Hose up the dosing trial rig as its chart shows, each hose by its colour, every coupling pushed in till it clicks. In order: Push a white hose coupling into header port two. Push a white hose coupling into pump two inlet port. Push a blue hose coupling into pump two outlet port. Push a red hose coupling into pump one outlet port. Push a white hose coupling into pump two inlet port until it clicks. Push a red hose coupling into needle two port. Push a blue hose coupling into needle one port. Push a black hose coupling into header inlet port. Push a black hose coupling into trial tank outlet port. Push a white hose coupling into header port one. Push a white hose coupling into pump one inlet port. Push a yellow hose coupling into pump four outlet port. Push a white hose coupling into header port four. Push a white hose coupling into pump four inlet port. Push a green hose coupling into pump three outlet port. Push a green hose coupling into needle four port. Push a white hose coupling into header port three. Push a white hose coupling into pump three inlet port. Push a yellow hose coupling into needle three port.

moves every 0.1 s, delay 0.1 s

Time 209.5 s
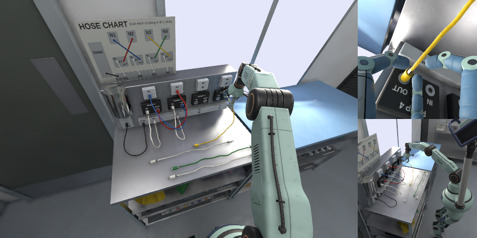C544 R583640436499596527404506472028t500478632i519511632m481511632e566568336 E485545

hold
hold
R500495495499508500500
R500490491499516501500
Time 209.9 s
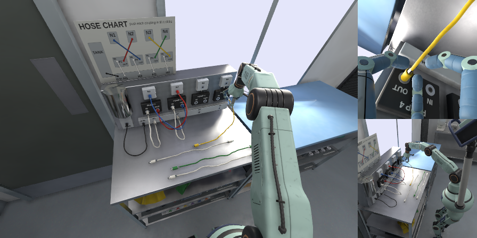C544 R583638435500597526402506480028t500478632i519511632m481511632e565567335 E485545

R500487487498523501500
R500487483497528502500
R498490480496532503500
R497494478496534503500
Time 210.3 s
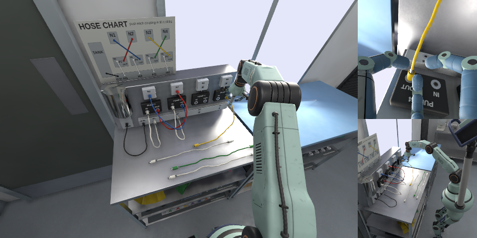C544 R583634428506597522401503516028t500478632i519511632m481511632e562558331 E485545

R497499477496534503500
R496503475497534504500
R495507474498534504500
R494508473498534504500
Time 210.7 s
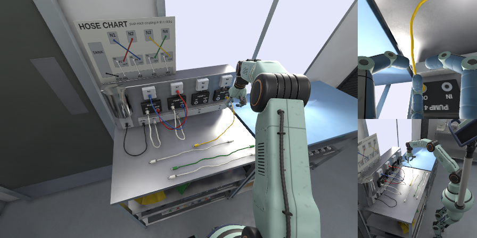C544 R581636416510599513426498567028t500478632i519511632m481511632e560550327 E485545

R493510472499534504500
R493511471500535504500
R493510471500535504500
R493509472500534503500
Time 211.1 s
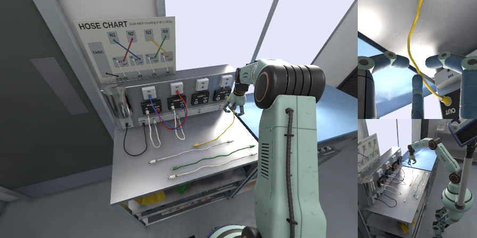C544 R579640405509599509463495593028t500478632i519511632m481511632e558543321 E485545

R493510472500534503500
R494511472501534502500
R494512472501535502500
R493513472501535502500
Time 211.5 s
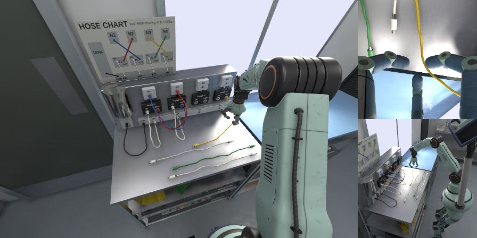C544 R576645391509599506521492597028t500478632i519511632m481511632e556537316 E485545

R494516473501533501500
R494519474501531501500
R495523477501527501500
R496525482501522500500
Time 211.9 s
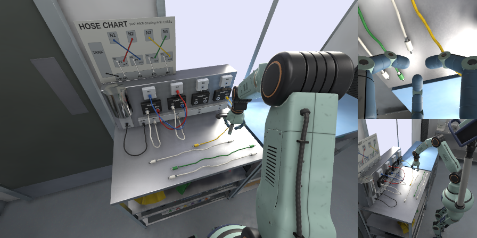C544 R573653382510599504557491582028t500478632i519511632m481511632e555535314 E485545

R497527488500515500500
R498524494500508500500
R499514497
R500504499
